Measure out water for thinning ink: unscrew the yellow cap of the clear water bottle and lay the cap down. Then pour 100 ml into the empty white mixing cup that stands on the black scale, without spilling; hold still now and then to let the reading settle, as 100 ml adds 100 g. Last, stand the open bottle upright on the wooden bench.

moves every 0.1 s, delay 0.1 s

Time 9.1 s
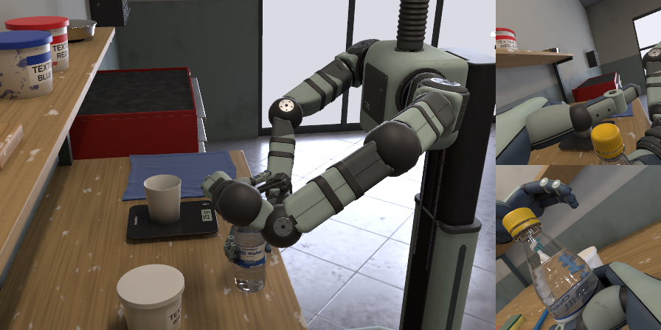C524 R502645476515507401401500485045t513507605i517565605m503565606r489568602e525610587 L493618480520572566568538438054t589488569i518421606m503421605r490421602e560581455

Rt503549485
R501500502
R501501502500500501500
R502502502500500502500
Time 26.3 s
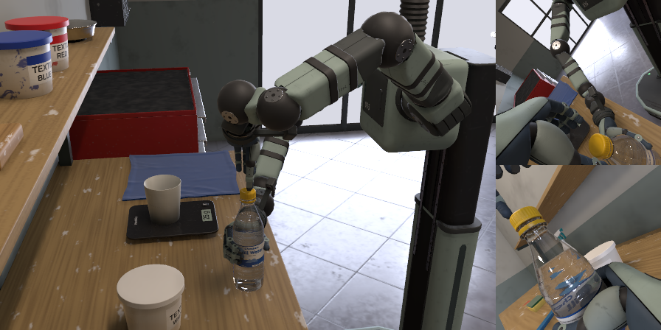C524 R502644477540507409409495459042t511509604i514564604m501563606r488565602e525611586 L501606480500600500497500400057t513497605i517428605m503426605r490425602e558541473

L501513502t500498499i500505500m500505500r500505500
L500513502t500496500i500505500m500505500r500505500
L500512502t500495500i500505500m500505500r500505500
L501510501t500495500i500505500m500505500r500505500
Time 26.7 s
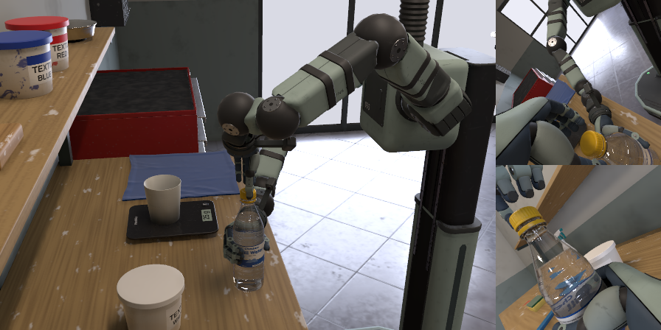C524 R502644477540507409409495459042t511509604i514564604m501563606r488565602e525610586 L500611480500600500497500400049t513495604i517434605m503433605r490431602e556542475

L501507501t500495500i500505500m500505500r500505500
L501504501t500495500i500505500m500505500r500505500
L501502501t500495500i500505500m500505500r500505500
Lt500495500i500505500m500505500r500505500
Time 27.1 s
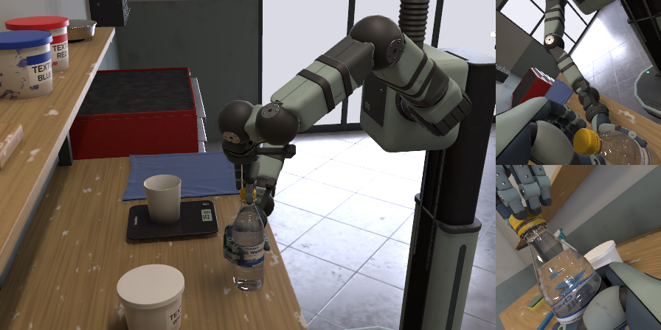C524 R502644477540507409409495459042t511509604i514564604m501563606r488565602e525610586 L500614480500600500497500400036t513489604i517440605m504439605r490437602e554542475

Lt500495500i500505500m500505500r500505500
Lt500495500i500501500m500501500r500505500
R501504502 L500500501t500495500m500499500r500505500
Lt500495500r500505500
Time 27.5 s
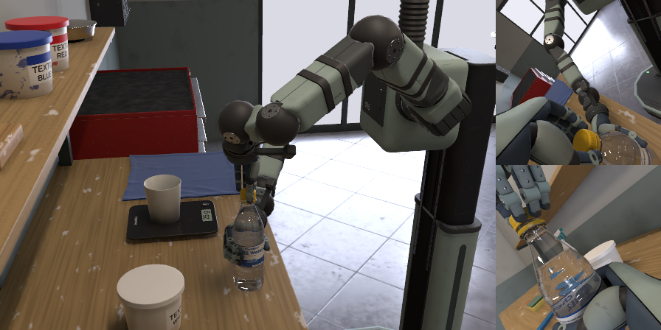C524 R502644477540507409409495459042t511509604i514564604m501563606r488565602e525610586 L500614480500600500497500400028t513483605i517443606m503442606r490444602e554542475

L501500501t500496499i500505499m500503499r500505500
Lt500491498i500509498m500506498
Lt500487497i500511497m500507498
hold
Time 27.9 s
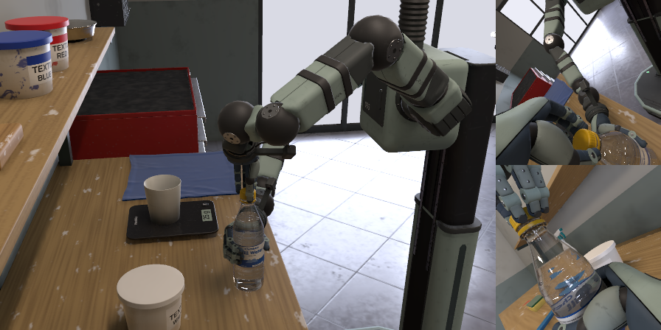C524 R502644477540507409409495459042t511509604i514564604m501563606r488565602e525610586 L500614480500600500497500400025t513481604i518445605m503442605r490449602e554542475

Lt500486497m500506499r500501500
Lt501485496
Li499509497
L501500501500496500500t500485496i499510497m501507498
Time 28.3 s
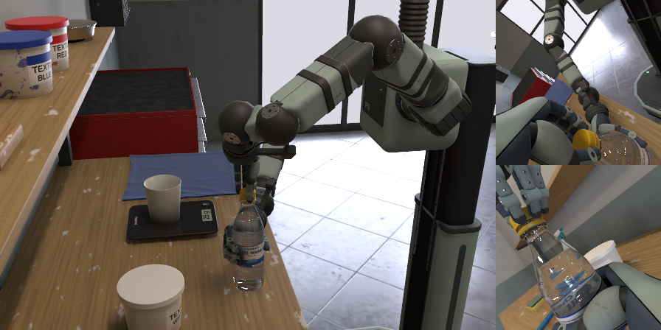C524 R502644477540507409409495459042t511509604i514564604m501563606r488565602e525610586 L500614480500600500497500400024t513480604i518445605m503443606r490450602e554542476

R501504502501501500500 L501500501500490500500t500485496
R501504502501503500500 L501499502499480500500t500484496
R501504502501504499500 L501500503499469500500t501484496e513476513
R501504502501505499500 L501500503499461500500t502484496
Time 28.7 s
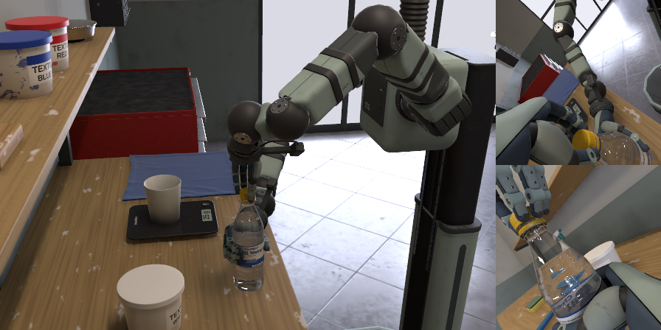C524 R502644477539507408408495461042t511509604i514564604m501563606r488565602e525610586 L501614481500600500512500401024t512480604i517446605m504443606r490450602e555538478

R501504502501506500500 L501499502499456500500
R501504502501506500500 L500500502499455500500
R500504502501506499500 L500500502499455500500t503483495i500510497m500508497
R500504502501506499500 L499500501499454500500t503481495i500511497
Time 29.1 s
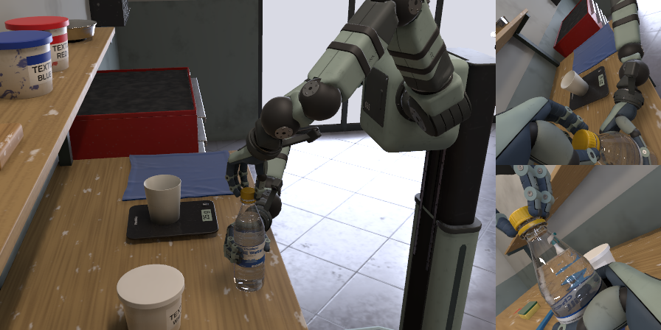C524 R502644477531507405405495468042t511509604i514564604m501563606r488565602e525610586 L500614482500600500572500431024t512480604i517446605m504443606r490450602e563526487

R500504502501506499500 L499500501499454500500
R499504502501507499500 L499500501499455500500
R499504502501507499500e503507501 L499501501499455500500
R499504502501506500500e503507501 L499501501499454500500
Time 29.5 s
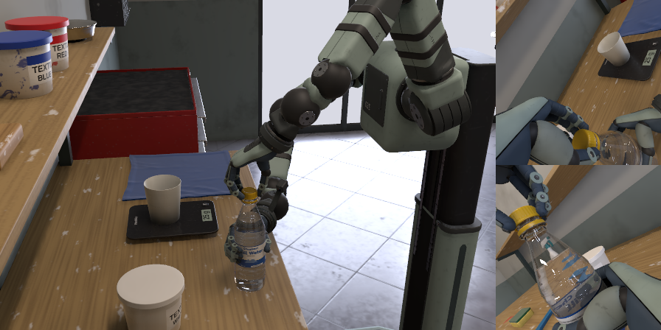C524 R502644476523507403403495477042t511509604i514564604m501563606r488565602e525610586 L500614482500600500600500491023t513480604i518446605m503443606r490450602e567519500

R499504502501506500500 L499500501500454500500
R499504502501507499500 L499500500500454500500
R498504502501507499500 L499500499499454500500e489509543
R498504502501506499500 L499500499499456500500e491507522
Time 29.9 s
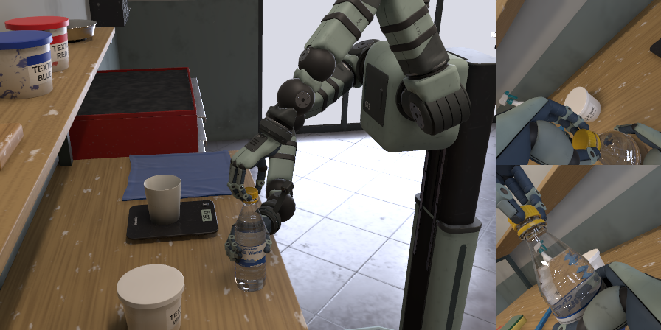C524 R502644476515506401401495485042t511509604i514564604m501563606r488565602e526612586 L499614482500600500584500554023t513480604i518446605m503443606r490450602e565518521

R499504502501506499500 L499500499499458500500e490506502
R499504502501505499500 L499499499499465500500e489506496
R499504502501504500500 L499498500499476500500e491505495
L500496501500487500500
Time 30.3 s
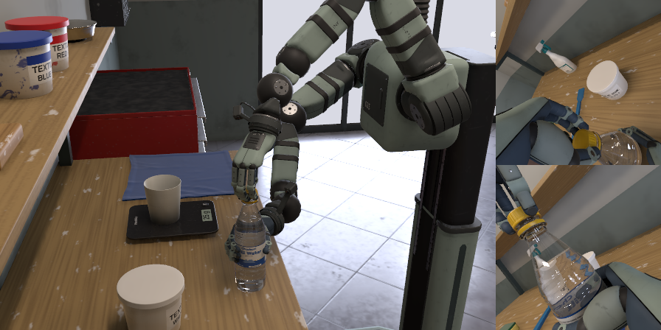C524 R502644476508507401400495491042t511509604i514564604m501563606r488565602e527612585 L498614481500600500544500590023t514480604i518446605m503443606r490450602e561520526

L500493501500495500500
L500494501
hold
L500499500500500500500
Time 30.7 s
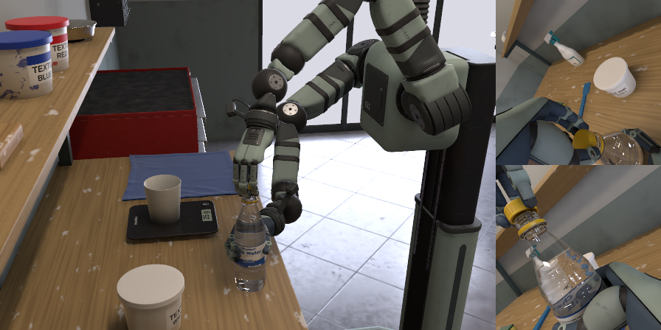C524 R502644476507507400400495493042t511509604i514564604m501563606r488565602e527612585 L498612481500600500537500593023t514480604i518446605m503443606r490450602e561520525

hold
hold
L500498501500503500500
L500496500500507500500
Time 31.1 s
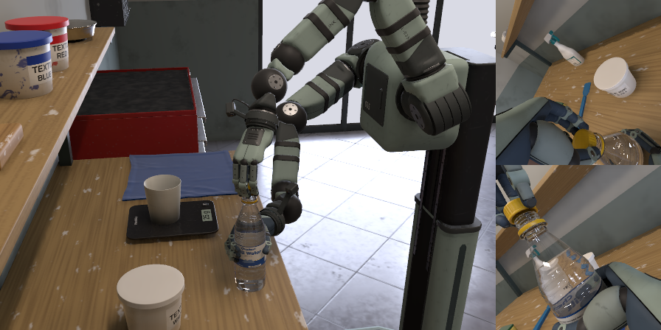C524 R502644476507507400400495493042t511509604i514564604m501563606r488565602e527612585 L498612481500600500537500593023t514480604i518446605m503443606r490450602e561520525

L501494494500515500500
L501494487500523500500
L500496481501529500500
L499499478501532500500
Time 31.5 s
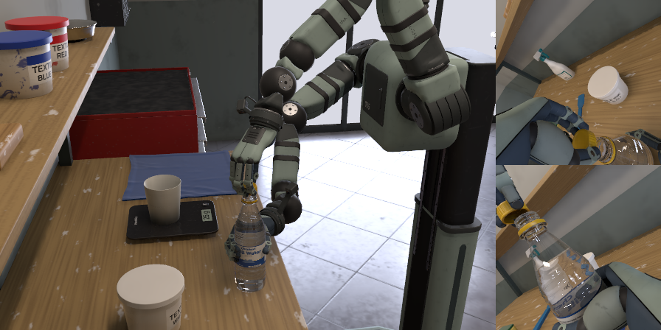C524 R502644476507507400400495493042t511509604i514564604m501563606r488565602e527612585 L498610477500600500559500581023t514480604i518446605m503443606r490450602e564518520

L499501476501534500500
L499501475500534500500
L498504474500534501500
L498509473501534501500
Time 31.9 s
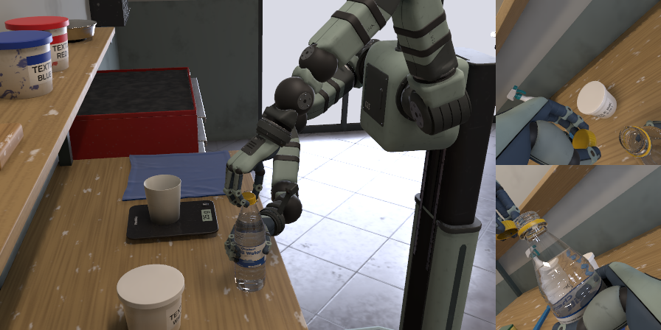C524 R502644476507507400400495493042t511509604i514564604m501563606r488565602e527612585 L498610466500600500590500544023t514480604i518446605m503443606r490450602e570517502

L499517475501534500500
L499525478500534500500
R500504503500500499500 L500535486500534500500
L500544493500534500500
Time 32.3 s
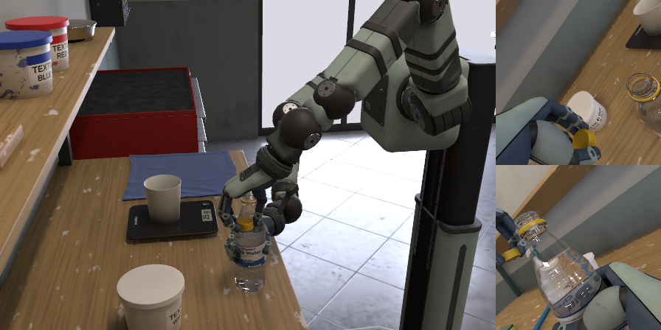C524 R501644476507507400400495493042t511509604i514564604m501563606r488565602e527612585 L497619456500600500600500496023t514480604i518446605m503443606r490450602e571525481

L500551498500530500500
L500555500500525501500
L500554501500517501500
R500504502 L501551501500509500500
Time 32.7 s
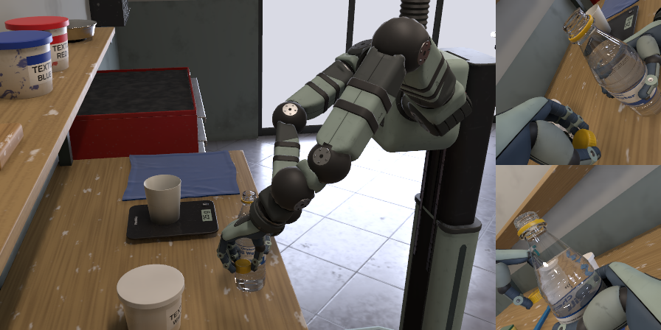C524 R501644476507506400400495493042t511509604i514564604m501563606r488565602e527613585 L497641454500600500590500457023t514480604i518446605m503443606r490450602e562542468

Rm502485495r501490497 L501544501
L500538502500501501500
L500531501
L501525501
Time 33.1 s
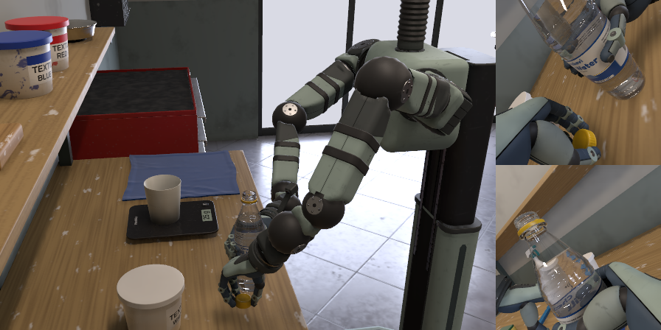C524 R501644476507506400400495493042t511509604i514564604m502563606r488565602e527613585 L497657454500600500588500452023t514480604i518446605m503443606r490450602e556557463

L500517501
L500511501
L500505501
Rr501491498
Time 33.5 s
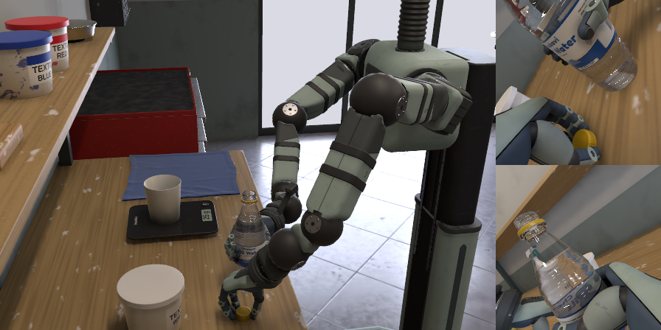C524 R502644476507506400400495493042t511509604i514564604m502563606r488565602e527613585 L497665454499600500588501452023t514480604i518447605m503443605r490450602e554563462

hold
hold
L500500500500500500500
hold
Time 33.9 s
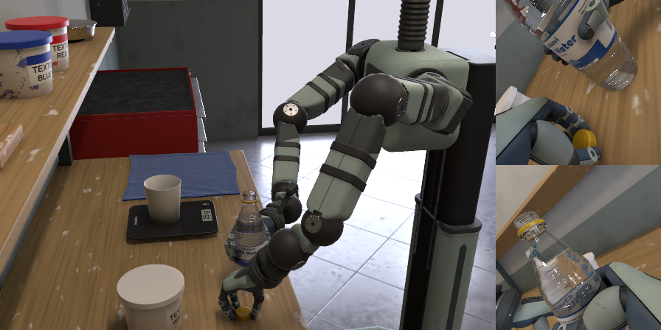C524 R502644476507506400400495493042t511509604i514564604m502563606r488565602e527613585 L497665454499600500588501452023t514480604i518447605m503443605r490450602e554564462

hold
hold
L500500501
Lt500481494m501508497
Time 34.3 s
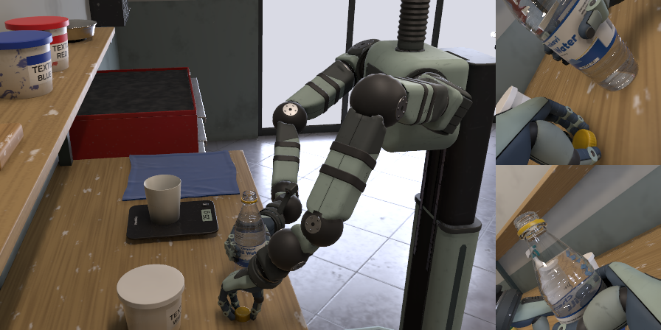C524 R501644476507506400400495493042t511509604i514564604m502563606r488565602e527613585 L497665454499600500588501452023t514480604i518446605m503443605r490450602e554564462

hold
hold
hold
Lt501486497i499508498m500505499
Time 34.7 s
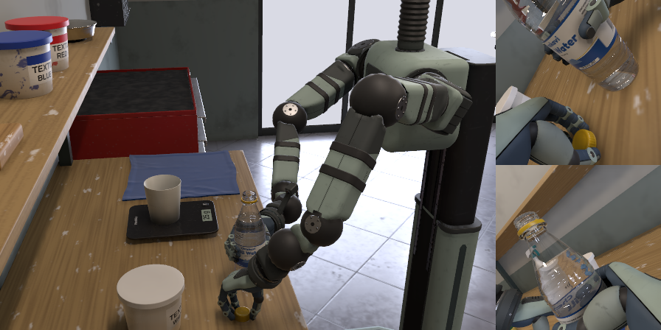C524 R501644476507506400400495493042t511509604i514564604m502563606r488565602e527613585 L497665454499600500588501452023t513480604i518447605m504443605r490450602e554564462

Lt500496499i500502499m500502499
Lt501500500i500499500m500499500
Lt501500500r500499500
Lt501500500i500499500m500499500r500498500
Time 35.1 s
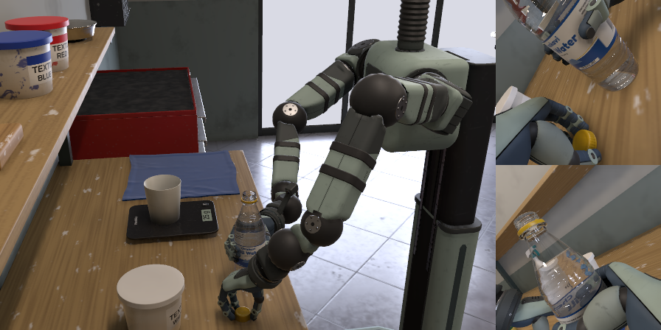C524 R501644476507506400400495493042t511509604i514564604m502563606r488565602e527613585 L497665454499600500588501452026t513482604i518446605m504443605r490450602e554564462

Li500499500m500499500
Lt500503500i500496500m500496500r500496500
Lt500506500i500489500m500492500r500491500
Lt499510500i499484500m500487500r500488500
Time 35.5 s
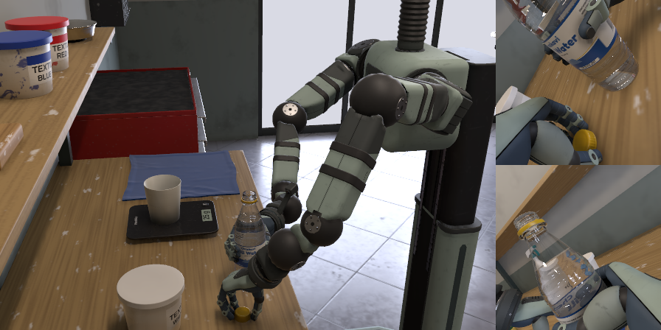C524 R501644476507506400400495493042t511509604i514564604m502563606r488565602e527613585 L497665454499600500588501452028t513483604i518444605m504441605r490448602e554563462

Lt499512499i499482499m500485499r500487500
Lt500506500i499486499m500488499r500488500
Lt500501500i500496499m500492499
L501498501t500498500i500503500m500499500
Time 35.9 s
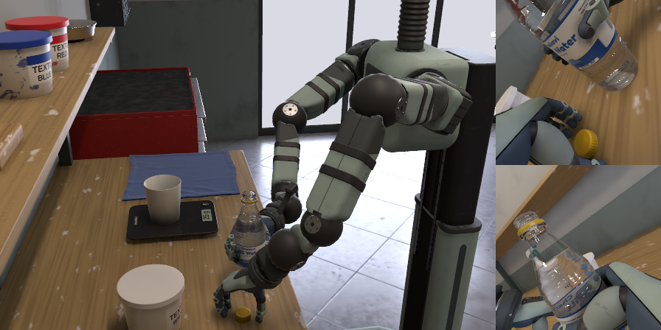C524 R501644476507506400400495493042t511509604i514564604m502563606r488565602e527613585 L497665454499600500588501452058t513495604i517424605m504424604r490431602e554564462

L502493501500500499500t500497500i500506501m500505501
R500503502 L502488501500499500500m500506501
R501500502 L503481501502496505500
R501493502 L504476500503494511500m500502500
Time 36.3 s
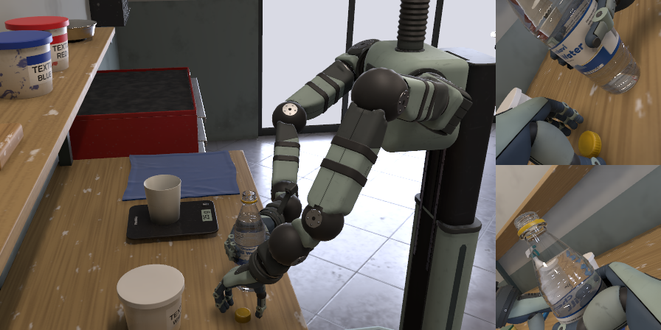C524 R501644476507506400400495493042t511509604i514564604m502563606r488565602e527612585 L497662454499600500588501453051t513492604i517429605m504428605r490429602e555561463

R499480505501500499500 L507474499504492514500
R496469512500500497500 L509474499504491516500
R491473528500500492500 L512474499504491516500
R487485542501499487500 L514475499504491516500
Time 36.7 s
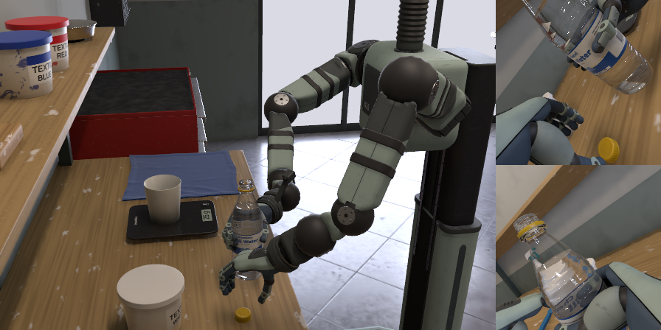C524 R500637479507507401400499493041t509510604i513564604m502563606r487565602e522607589 L499652453478597504591522465050t513492604i517429605m504429605r490429602e565555458

R484495549502498484500 L515477498505491516500
R484501550502498483500 L516478497505491516500
R484506550502498482500 L517480496505491516500
R484507549502498481500 L518481496504491516500
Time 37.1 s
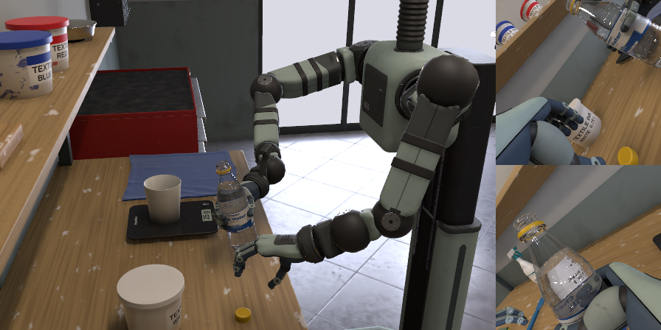C524 R493636499511508401403522491041t509510604i513564604m502563606r487565602e513600609 L505642452455589506587545479050t513492604i517430605m504429605r490429602e578554453

R484506548502498480500t506548485i503467489m501485495r501491498 L518481496504491516500
R484505548502498480500 L517482496504491515500
R484506549502498481500i501469490 L514485497504493513500
R485507548502498481500t508548485i497471492r501491498e505492538 L511488498503494510500
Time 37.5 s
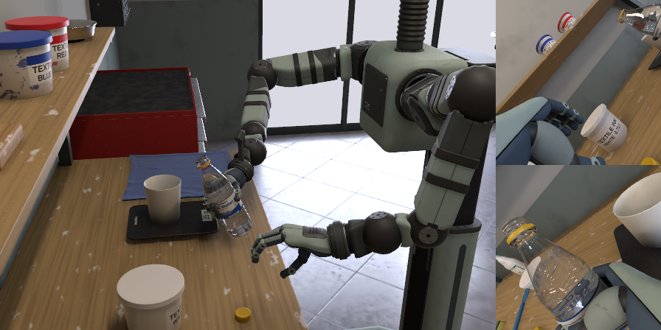C524 R487639516515508401412546490041t507510604i520564604m502563606r488567602e511595628 L510635450438578504578562491050t513492604i517430605m504429605r490429602e589557449

R485507547502498481500 L508492499502496507500
R486506545501498481500t510548485i499470491 L505495500501498504500
R489504540502499481500 L503497501
R493501531502499482500
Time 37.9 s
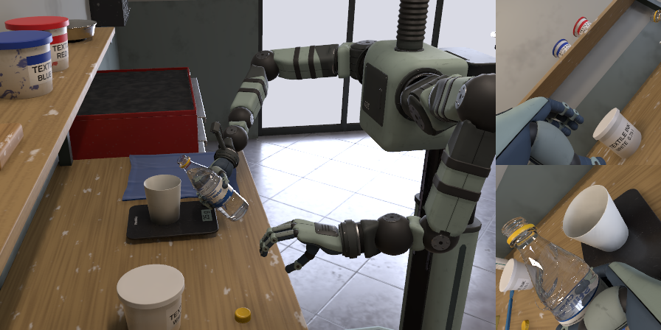C524 R479643538520505402431571489041t507510604i521564605m502564606r488567602e513591644 L513631449429571502571571498050t513492604i517430605m504429605r490429602e593560447

R499497517502500485500t511548485i496471492
R503495507502500488500
R504494501501500492500
R503496501501500495500t509551477i494462485m502476491r501491499
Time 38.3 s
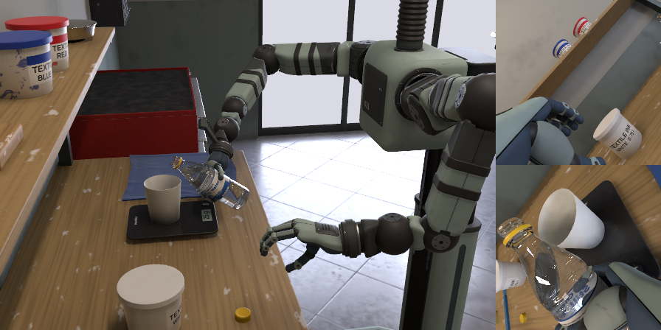C524 R479642544521503402447584491041t509510604i522564605m502564606r489567602e514587648 L514631449429571502571571498050t513492604i517430605m504429605r490429602e593560447

hold
hold
hold
Rt510550478m499475491
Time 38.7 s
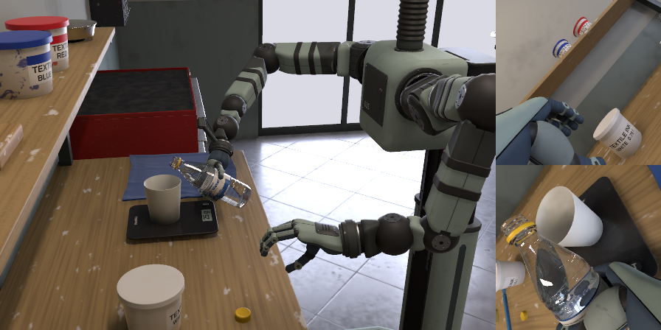C524 R479642544521503402450586492039t508512603i520564604m505563606r489567602e514587648 L514631449430571502571571498050t513492604i517430605m504429605r490429602e593560447

Rt510551477i497461485
hold
L502498501
hold
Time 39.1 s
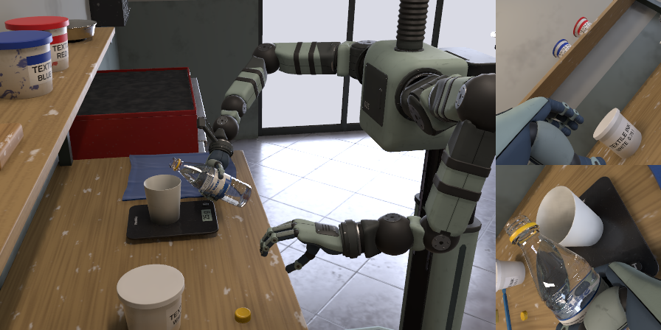C524 R479642544521503402449586492039t508512603i518564604m502562607r488567602e514587648 L514631449430571502571571498050t513492604i517430605m504429605r490429602e593560447

Ri499460485m503475490r502491499
hold
hold
hold
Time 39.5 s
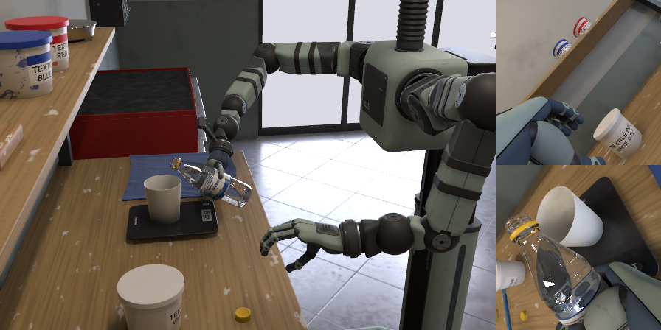C524 R479642544521503402449586492039t509512603i518564604m505562607r489567603e514587648 L514631449430571502571571498050t513492604i517430605m504429605r490429602e593560447

hold
hold
hold
hold
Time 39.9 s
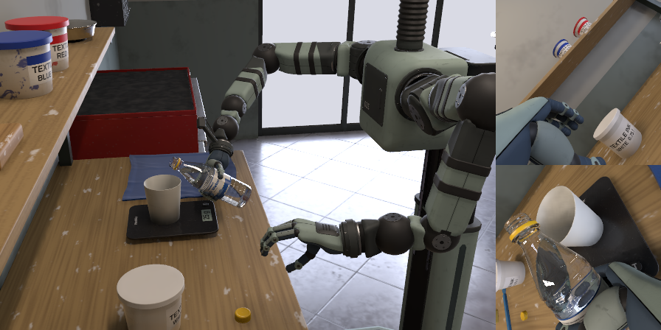C524 R479642544521503402449586492039t509512603i519564604m506562607r490567603e514587648 L514631449430571502571571498050t513492604i517430605m504429605r490429602e593560447

hold
hold
R501501500501500496500
R500503500501500493500
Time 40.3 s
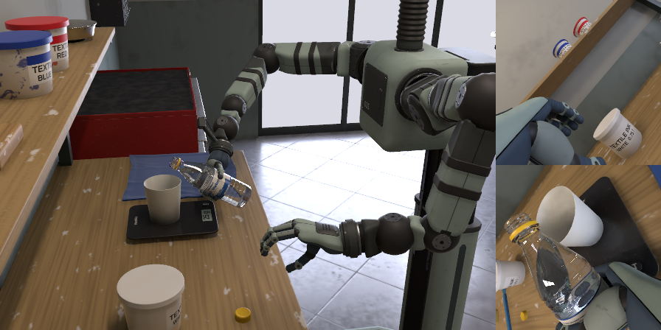C524 R479642544521503402450586492039t509512603i519564604m506562607r490567603e514587648 L514631449430571502571571498050t513492604i517430605m504429605r490429602e593560447

R501501500501500492500
R503497501502500492500
R504493501502500492500
R504493502502500491500
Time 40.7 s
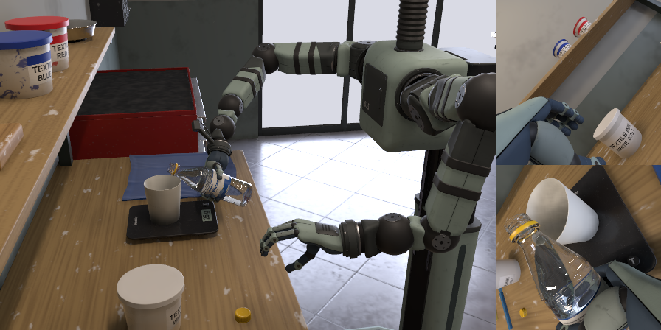C524 R479643543521503402460592494039t509512603i519564604m506562607r490567603e514586647 L514631449430571502571570498050t513492604i517430605m504429605r490429602e593560447

R504493502501500491500
R503493502501500492500
R503493501501500493500
R503493501501500493500
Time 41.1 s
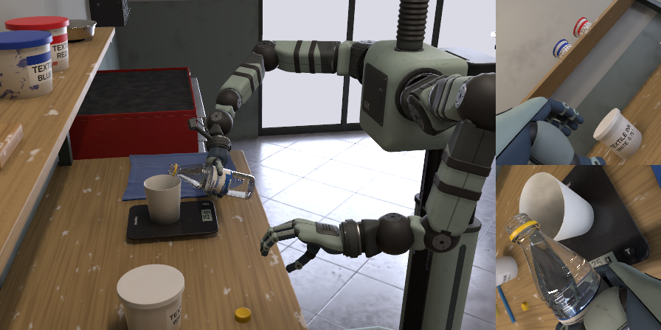C524 R480640544521502402471595495039t509512603i519564604m506562607r490567603e513584646 L514631449430571502571571498050t513492604i517430605m504429605r490429602e593560447

R502495501
R501496501501499498500
R501497501501499498500
hold
